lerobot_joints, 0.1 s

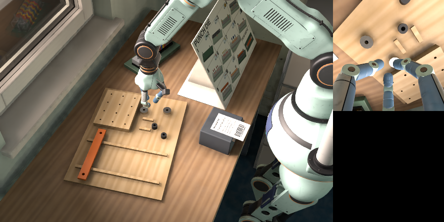R joints -8 46 98 -1 32 -22, 515 76 75, 0 0 -100, 85 52 0, 20, tips 0 -18 147, 16 9 147, -16 9 146. Torso joints 322. Base. Camera 85 963 1149, 25 -61 -75, -92 -40 1
{"j1.pos": -8.3, "j2.pos": 46.5, "j3.pos": 97.9, "j4.pos": -1.4, "j5.pos": 32.1, "j6.pos": -22.1, "grip.pos": 14, "thumb_x.pos": 0.0, "thumb_y.pos": -18.0, "thumb_z.pos": 146.6, "index_x.pos": 15.5, "index_y.pos": 8.9, "index_z.pos": 146.7, "middle_x.pos": -16.2, "middle_y.pos": 8.9, "middle_z.pos": 146.3, "t1.pos": 322.2, "forward.pos": 0.0, "left.pos": 0.0, "turn_left.pos": 0.0}

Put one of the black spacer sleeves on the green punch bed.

{"j1.pos": -13.0, "j2.pos": 47.0, "j3.pos": 101.0, "j4.pos": -1.8, "j5.pos": 29.0, "j6.pos": -23.0, "grip.pos": 14, "thumb_x.pos": 0.0, "thumb_y.pos": -18.1, "thumb_z.pos": 146.5, "index_x.pos": 16.0, "index_y.pos": 9.5, "index_z.pos": 147.1, "middle_x.pos": -16.0, "middle_y.pos": 8.7, "middle_z.pos": 146.2, "t1.pos": 322.2, "forward.pos": 0.0, "left.pos": -0.2, "turn_left.pos": 0.0}
